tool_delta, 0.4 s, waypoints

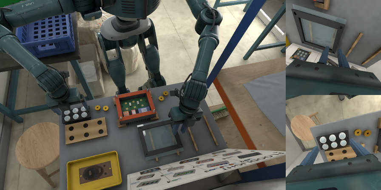R -278 674 318, 1 100 0, 97 -1 25, 101. L 160 671 228, -10 94 -32, 96 18 23, 28. Base. Camera 738, 2 86 50, 100 -3 0

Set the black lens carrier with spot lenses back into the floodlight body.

R499500532500500500500 L500500500500500500500 B500500500
